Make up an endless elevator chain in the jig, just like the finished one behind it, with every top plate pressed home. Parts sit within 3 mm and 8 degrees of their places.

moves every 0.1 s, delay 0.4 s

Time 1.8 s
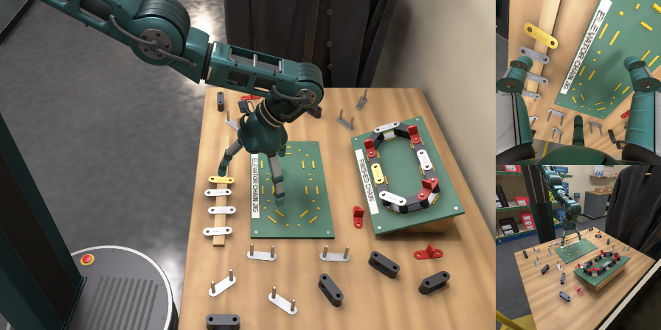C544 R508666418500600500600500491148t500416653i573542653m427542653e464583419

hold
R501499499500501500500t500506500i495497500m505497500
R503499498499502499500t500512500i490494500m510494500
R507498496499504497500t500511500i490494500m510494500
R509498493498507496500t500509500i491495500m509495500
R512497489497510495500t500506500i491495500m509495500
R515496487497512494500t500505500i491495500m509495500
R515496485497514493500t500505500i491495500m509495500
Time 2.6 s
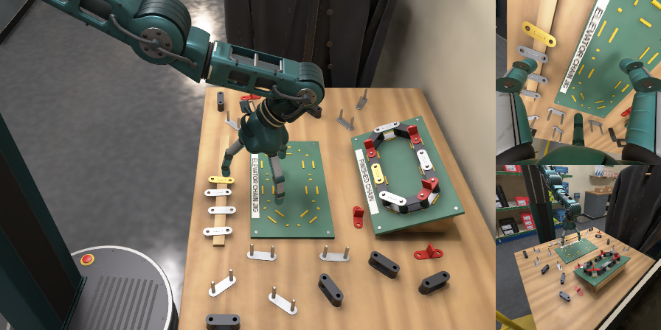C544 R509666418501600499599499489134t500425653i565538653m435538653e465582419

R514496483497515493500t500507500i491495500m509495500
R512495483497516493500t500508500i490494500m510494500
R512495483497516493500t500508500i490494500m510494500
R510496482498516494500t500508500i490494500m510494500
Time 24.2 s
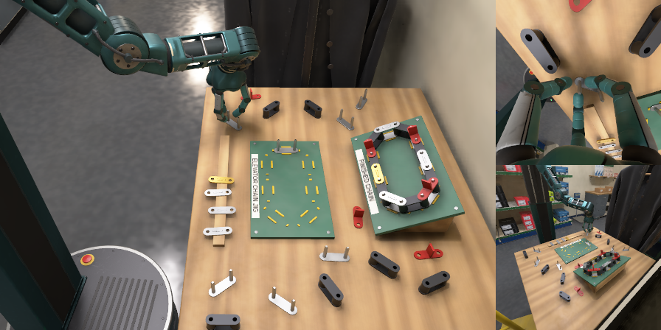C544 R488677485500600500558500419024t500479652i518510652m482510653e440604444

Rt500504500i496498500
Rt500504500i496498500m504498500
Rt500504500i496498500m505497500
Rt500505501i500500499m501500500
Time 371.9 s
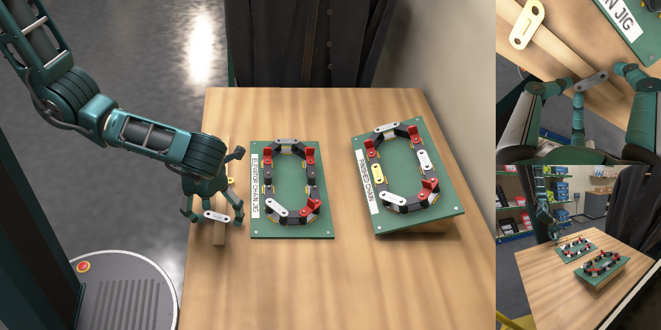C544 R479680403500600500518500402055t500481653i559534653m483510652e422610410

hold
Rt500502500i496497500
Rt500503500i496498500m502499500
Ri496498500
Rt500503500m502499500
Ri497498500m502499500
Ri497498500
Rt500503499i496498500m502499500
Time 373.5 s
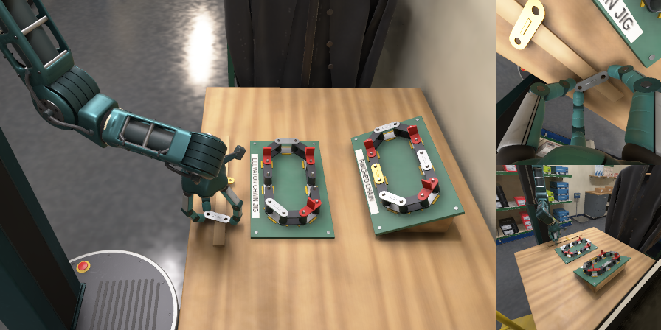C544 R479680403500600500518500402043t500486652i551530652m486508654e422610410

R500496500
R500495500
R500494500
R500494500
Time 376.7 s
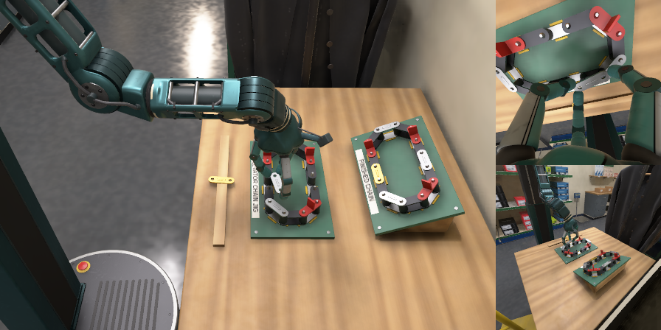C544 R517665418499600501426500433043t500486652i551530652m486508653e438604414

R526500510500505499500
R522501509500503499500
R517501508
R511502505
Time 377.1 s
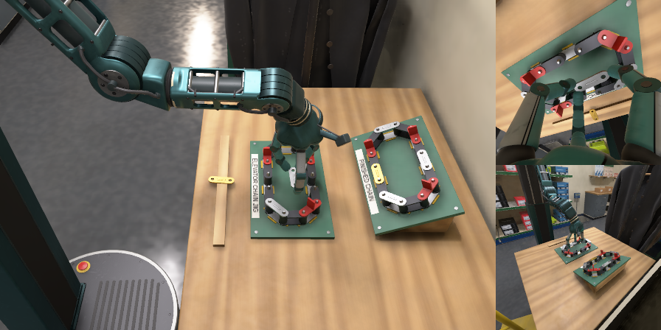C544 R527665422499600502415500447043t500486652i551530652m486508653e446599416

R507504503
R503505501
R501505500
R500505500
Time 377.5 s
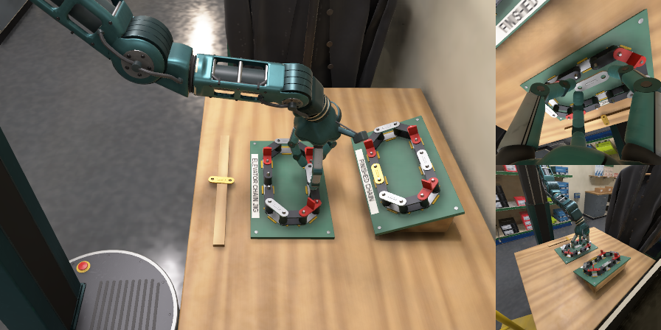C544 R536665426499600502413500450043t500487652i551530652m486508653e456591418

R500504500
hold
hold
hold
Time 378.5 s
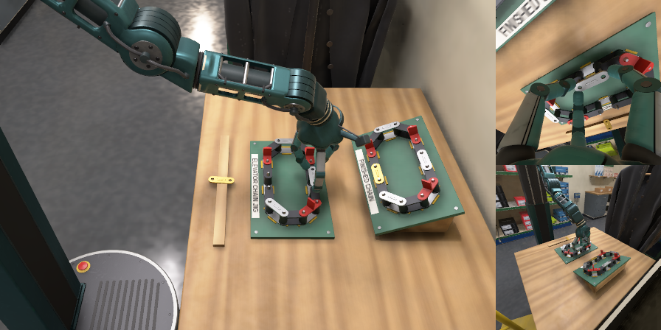C544 R537668426500600502413501450043t500487652i551530652m486508653e460587418

R500501500
R501502500
R501503500
R500503500
hold
R500501500
R500502500
hold
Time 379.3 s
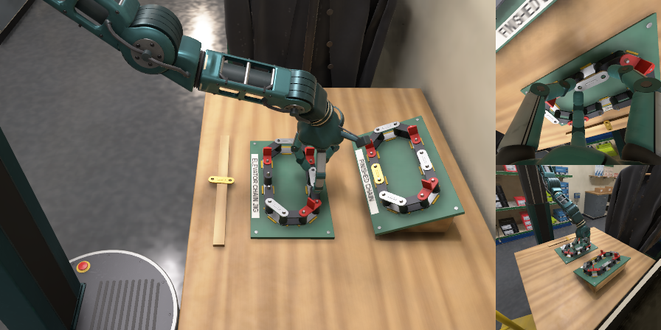C544 R538669426500600502413501450043t500487652i551530652m486508653e461586418

hold
hold
hold
hold
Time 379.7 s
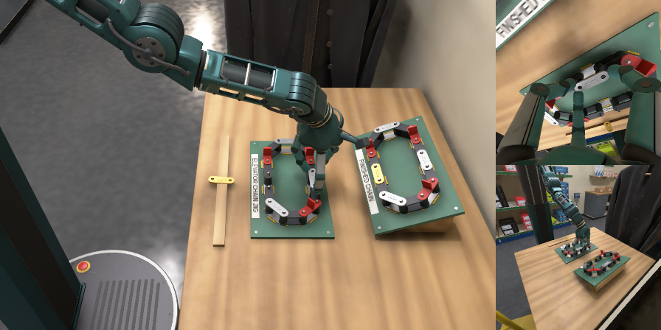C544 R537670426500600502413501450043t500487652i551530652m486508653e462586418

hold
R500501500
R500501500500499500500
R500501500
hold
R500501500
hold
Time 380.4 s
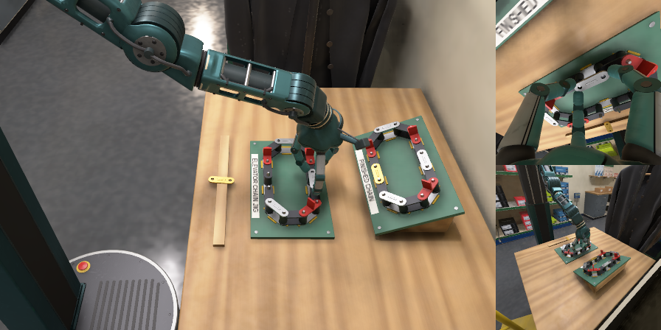C544 R537670426500600502413501450043t500487652i551530652m486508653e462585418

hold
hold
hold
hold
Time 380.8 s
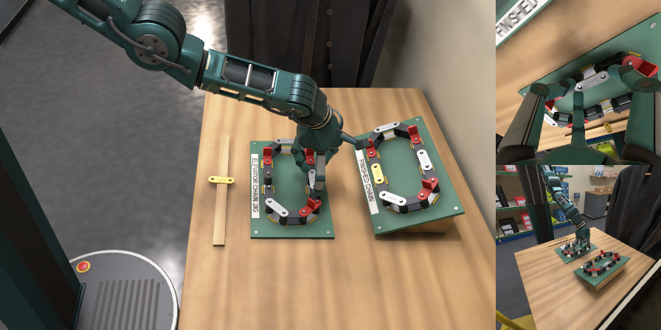C544 R537671426500600502414501449043t500487652i551530652m486508653e463585418

hold
Rt500498500i504503500m498501500
hold
Ri504503500
Rt500498500i504502500m499501500
Rt500498500
Rt500497500m499501500
Rt500497500
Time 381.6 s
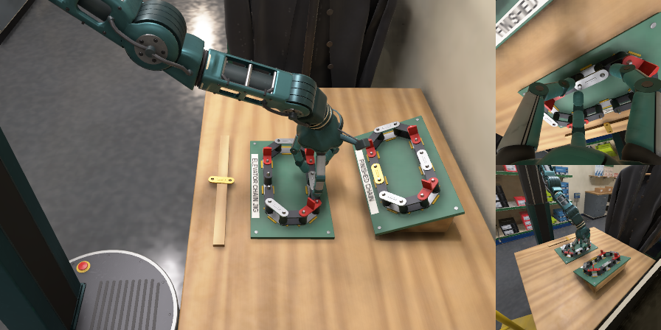C544 R537671426500600502414501449047t500485652i555532652m485509653e463585418

hold
hold
Rm500500499
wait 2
R500497500
R500493500
R499492500
R497492500500499500500
R492493501500498500500
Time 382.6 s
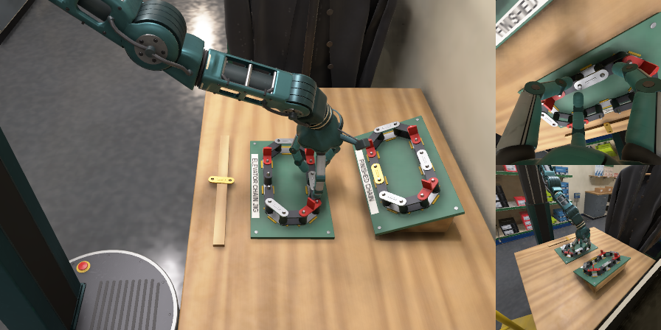C544 R537671426500600502414501449053t500481652i558533653m483510652e463585418

R488494500500497500500
R483497501500494500500
R481498500500491500500
R478499501500489500500
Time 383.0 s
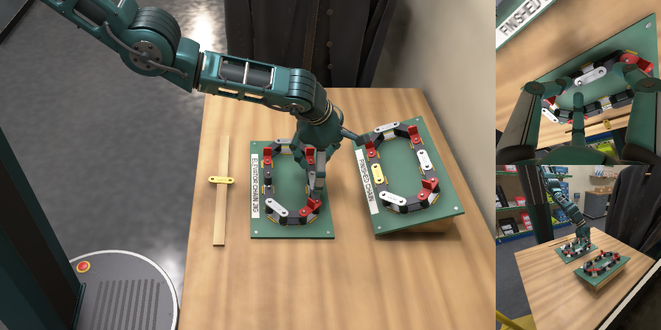C544 R537668426500600502414501449054t500481652i558533653m483510652e460588418

R478500501500488500500
R477501500500487501500
R478500500500487501500
R480499500500487500500
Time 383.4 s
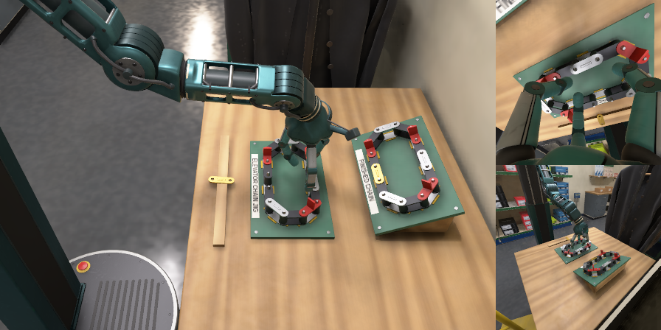C544 R530666426500600501419501442054t500481652i558533653m483510652e451596418

R481499501500487500500
R482500501500487501500
R483501500500487501500
R483500500500487500500
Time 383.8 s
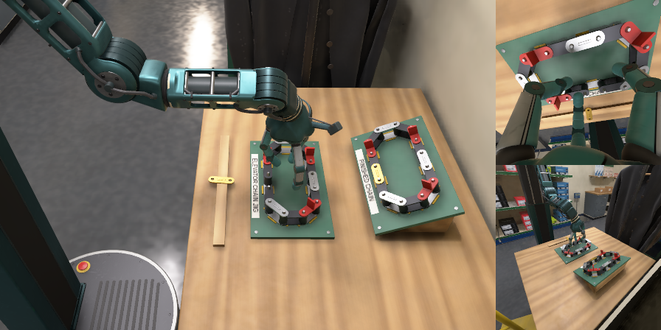C544 R522666427500600501429501429054t500481652i558533653m483510652e443601417

R483500501500487500500
R482501501500487501500
R482501501500487501500
R482500501500487500500
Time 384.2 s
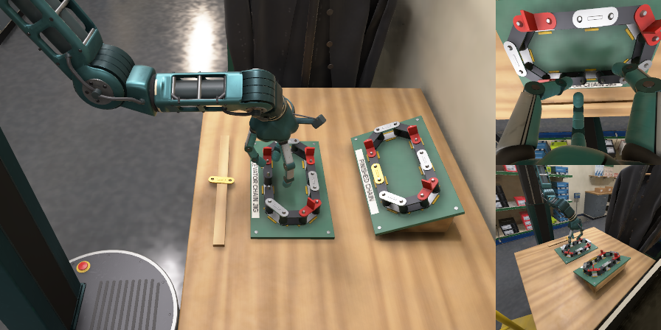C544 R513666427500600501447501415054t500481652i558533653m483510652e438604417

R482499501500487500500
R481500500500488501500
R482501500500488500500
R482501500500487500500
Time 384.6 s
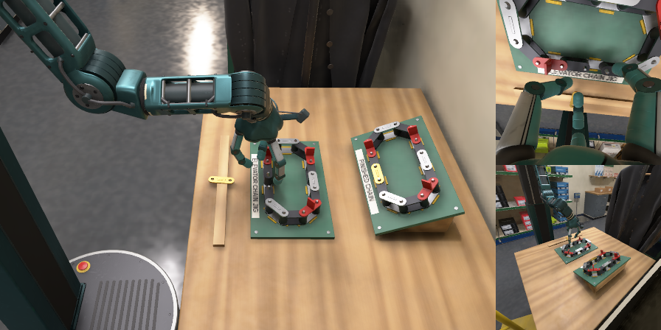C544 R505666428500600501464501407054t500481652i558533653m483510652e433606416

R481500500500487500500
R479499500500487501500
R478499500500487501500
R476501500500487500500
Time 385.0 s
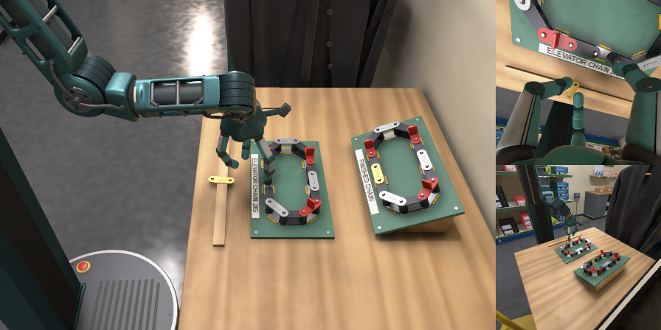C544 R497666428500600501482501402054t500481652i558533653m483510652e428608417

R476502500500487500500
R481507500500487501500
R487512500499487501500
R494514500499487500500
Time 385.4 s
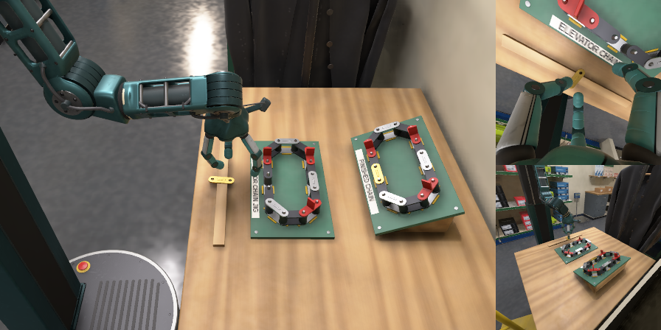C544 R490665428500600501500501400054t500481652i558533653m483510652e423610417

R498514500500488500500
R500512501500489500500
R500509501500491500500
R499507501500493500500
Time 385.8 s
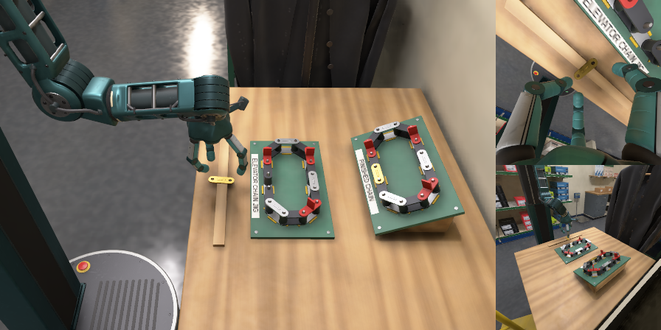C544 R480668429500600500522500402054t500481652i558533653m483510652e419611418

R499505500500495500500
R500503500
hold
hold
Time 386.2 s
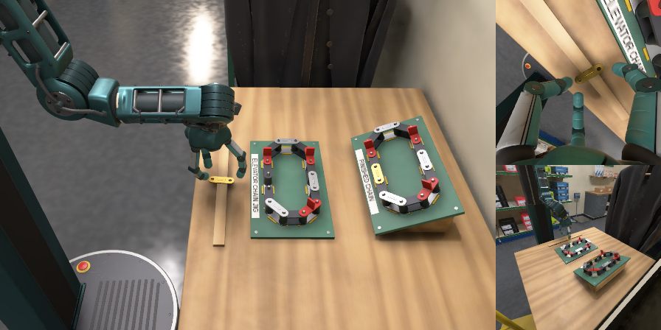C544 R480674429500600500537500407054t500481652i558533653m483510652e421611418

hold
hold
hold
hold
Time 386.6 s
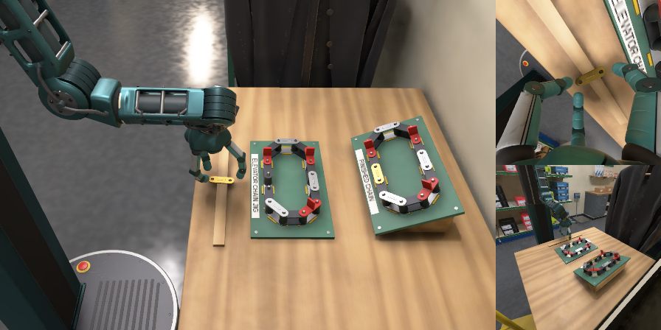C544 R480675429500600500542500409054t500481652i558533653m483510652e421611418

R500501499
R501503498
R501505498
R501506499
R500507500
R500507500
R500505500
R500503500500500501500
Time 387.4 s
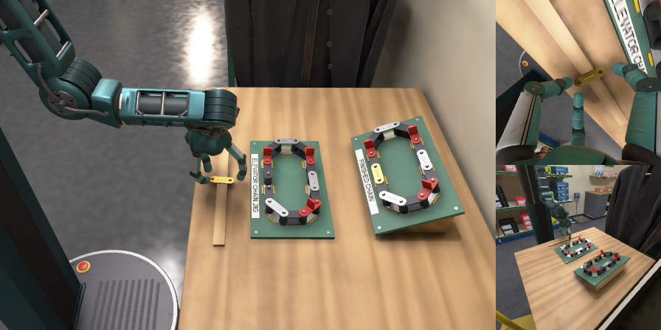C544 R480676428500600500541500409054t500481652i558533653m483510652e422611418

hold
hold
hold
hold
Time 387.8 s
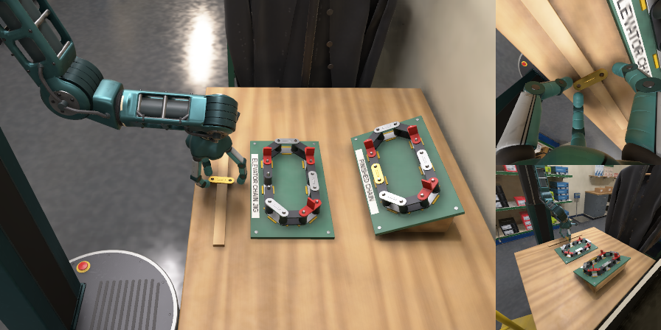C544 R480679428500600500541500409054t500481652i558533653m483510652e422610417

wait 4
R500501500500500499500
hold
R499501500
hold
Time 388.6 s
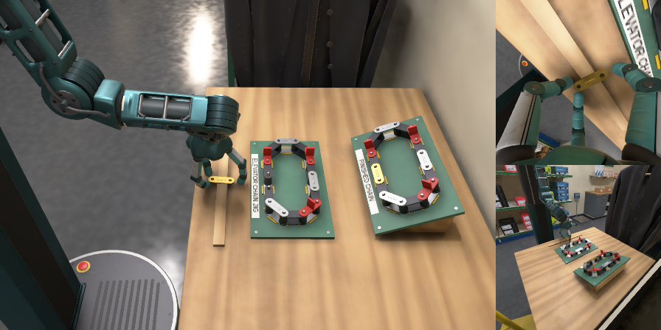C544 R480679428499600500541500409054t500481652i558533653m483510652e423610417

hold
hold
hold
hold
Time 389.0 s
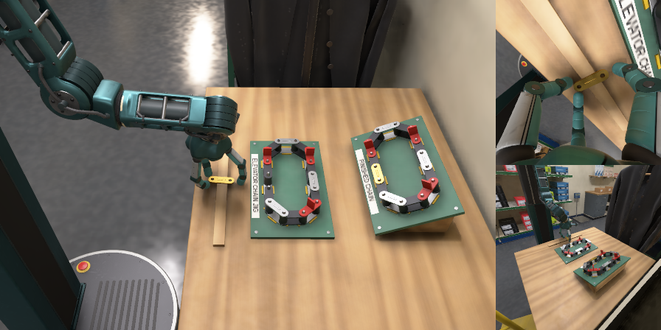C544 R480680428500600500541500409054t500481652i558533653m483510652e422610417

R500499501
hold
R500500501
hold
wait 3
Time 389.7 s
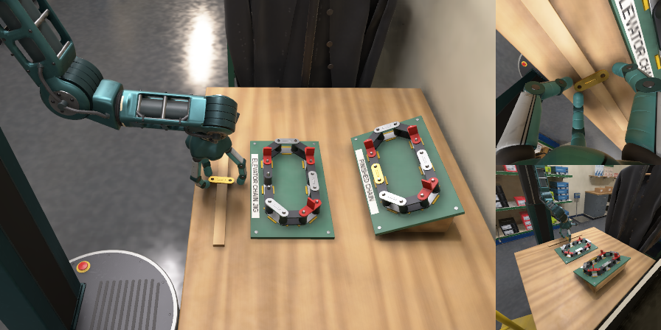C544 R480680429500600500541500409054t500481652i558533653m483510652e422611418

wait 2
Rt500502500i496497500m502499500
hold
Rt500502500i496497500
Rt500502500i496498500m502499500
Rt500502500
Rt500502500i497498500m502499500
Rt500502500
Rt500503500i496498500m502499500
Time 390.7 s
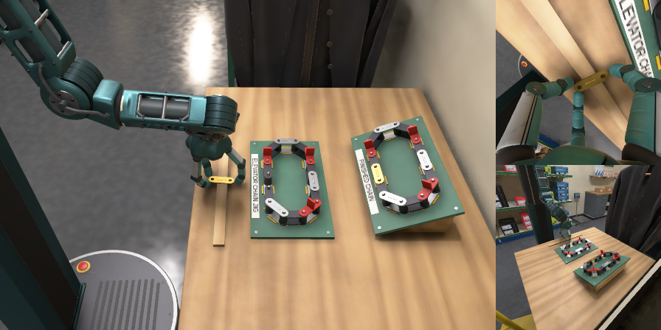C544 R480680429500600500541500409048t500483652i553531652m485509652e422611418

hold
Rt500503500i496498500m502499500
Rt500503499
Rt500504499
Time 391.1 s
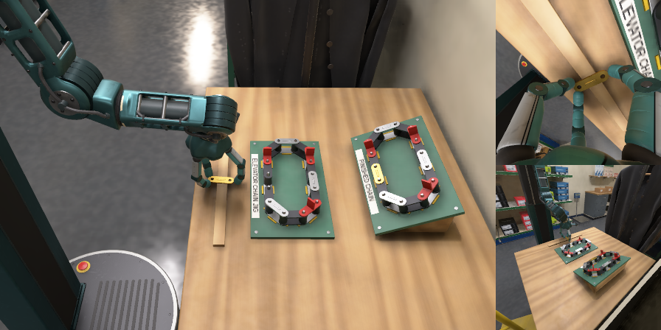C544 R480680429500600500541500409044t500484653i552530652m486508653e422611418

Rm503498499
R500500500t500504498m504498498
R500499500
R500498500
R500497500
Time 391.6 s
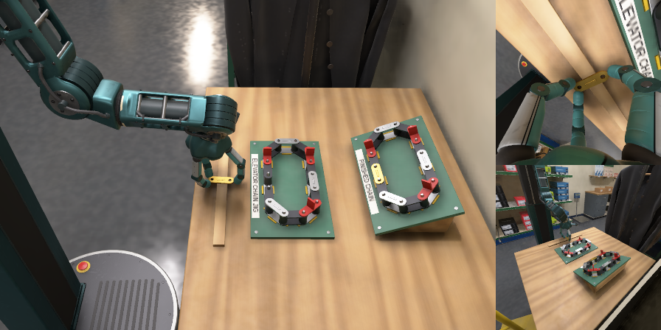C544 R480680429500600500541500409043t500486653i551530652m486508653e422611418

R500495500
R500495500
R500496500
hold
hold
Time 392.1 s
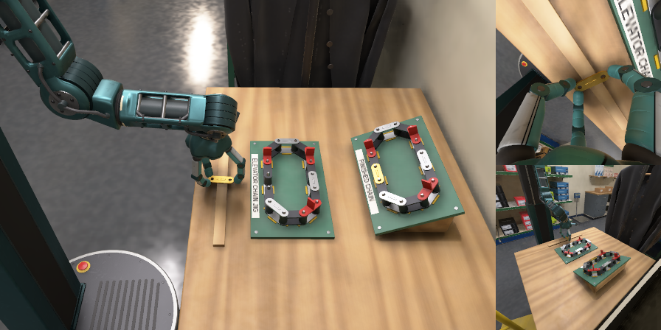C544 R480679429500600500541500409043t500486653i551530652m486508653e422611418

hold
R500497500500501500500
R500493500500503500500
R499487500500507500500
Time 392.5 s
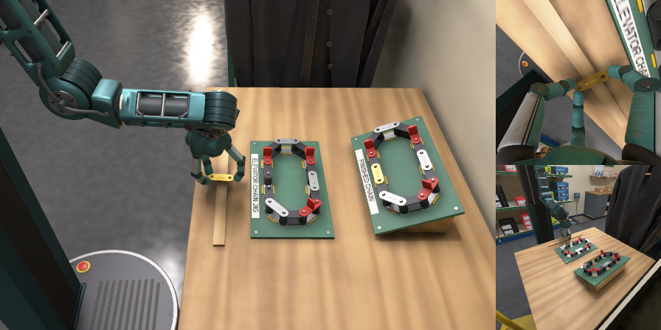C544 R480677429500600500541500409043t500486653i551530652m486508653e422611418

R500482500500510500500
R504480499500512500500
R508481499500513500500
R512488499500513500500
R514496500500513500500
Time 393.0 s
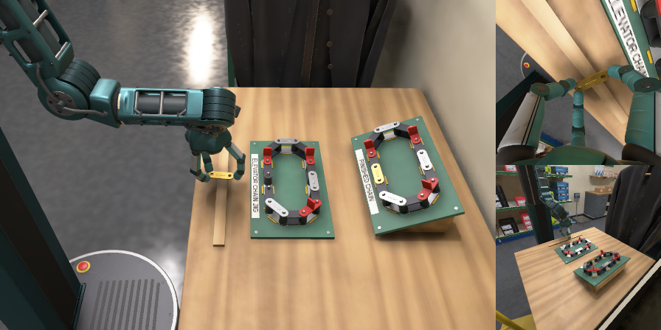C544 R480674429500600500537500407043t500486653i551530652m486508653e421611418

R513499499500514500500
R512499499501514500500
R511500499501513500500
R511500500500513500500
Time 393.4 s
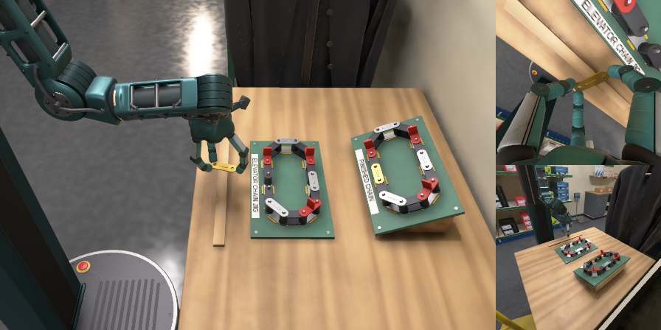C544 R483667428500600500519500402043t500486653i551530652m486508653e420611417

R511500500500513500500
R511500500500514500500
R510500500500514499500
R510500500500513499500
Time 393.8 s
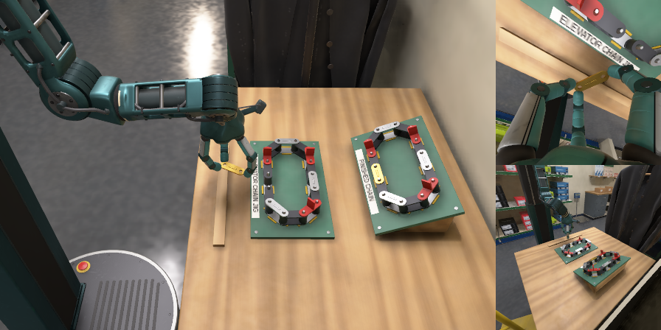C544 R488667428500600501498501400043t500486653i551530652m486508653e422610417

R509500499500513500500
R509499499500514500500
R510499499500513500500
R510500499501513499500
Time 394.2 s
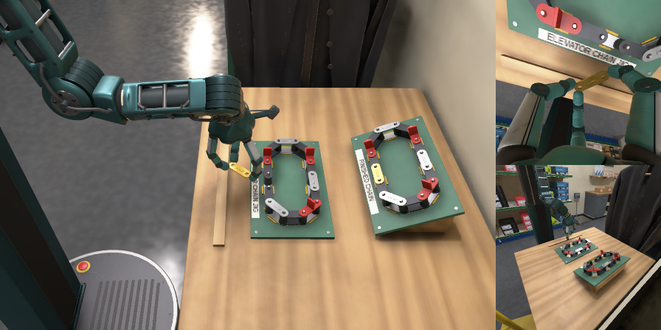C544 R493667428500600501478501402043t500486653i551530652m486508653e423610417

R510500500501514499500
R510500500500514500500
R511500500500513500500
R511500500500513500500
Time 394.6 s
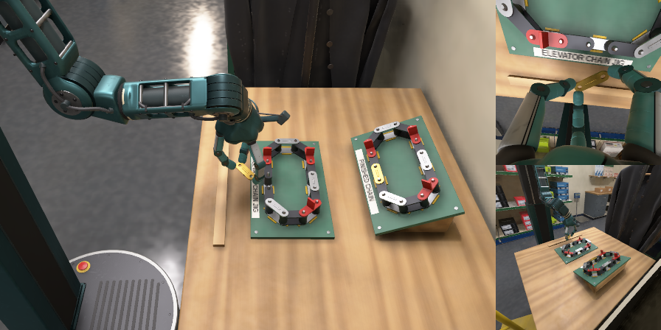C544 R496667427500600501461501408043t500486653i551530652m486508653e424610417

R511501500500513500500
R511501499500513500500
R511500499500514499500
R512500499500514499500
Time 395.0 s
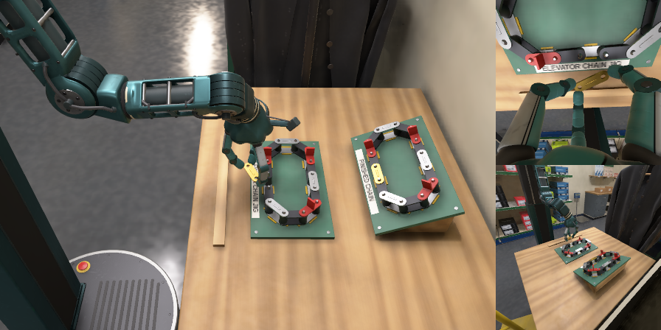C544 R501667427500600502441502419043t500486653i551530652m486508653e425610417

R512500499500513500500
R511501500500512500500
R508501500500509500500
R506500500500507500500
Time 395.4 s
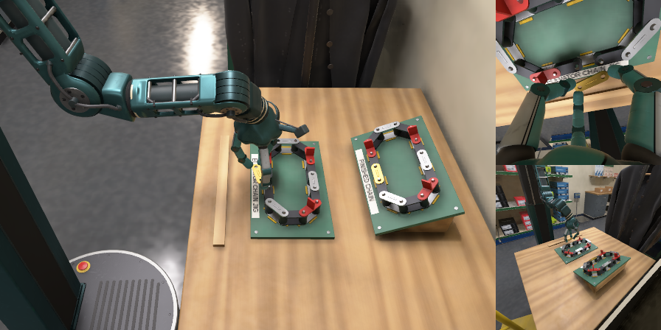C544 R506667427500600502426502432043t500486653i551530652m486508653e427609418

R504501500500505499500
R503503500500503499500
R501503500
R501502500
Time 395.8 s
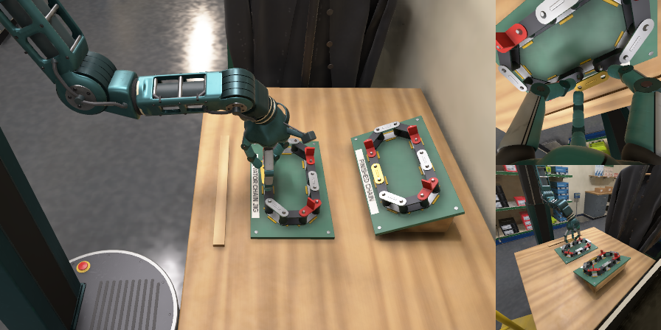C544 R511667426500600502416502446043t500486652i551530652m486508653e430608418

hold
hold
R499500500
hold
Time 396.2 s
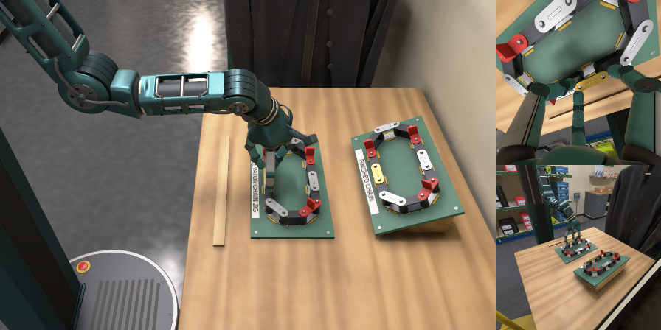C544 R512668426501600502413502451043t500486652i551530652m486508653e430608418

hold
hold
R500500500500500501500
hold
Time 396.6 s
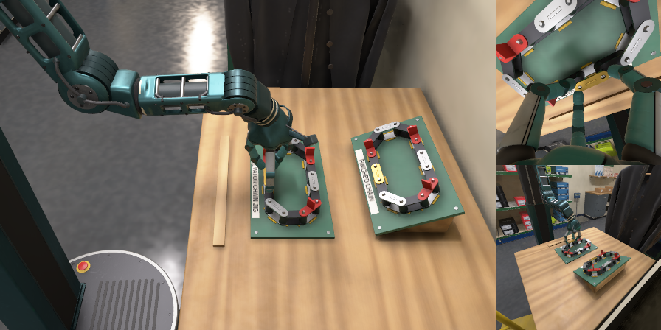C544 R512669426501600502413502450043t500486652i551530652m486508653e430608418

hold
R501500500
R502500499
R502501499
R501501499500499500500
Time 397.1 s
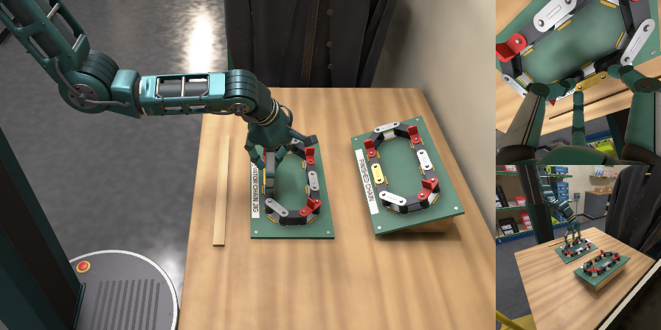C544 R512669426501600502413502450043t500486652i551530652m486508653e430608418

hold
R500501500
R500501500
hold
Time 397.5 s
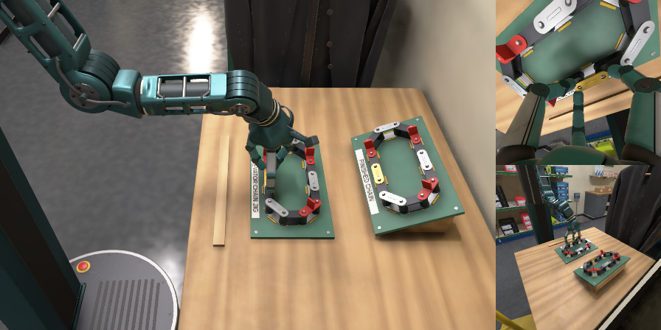C544 R513669426500600502413502450043t500486652i551530652m486508653e431607418

hold
hold
hold
hold
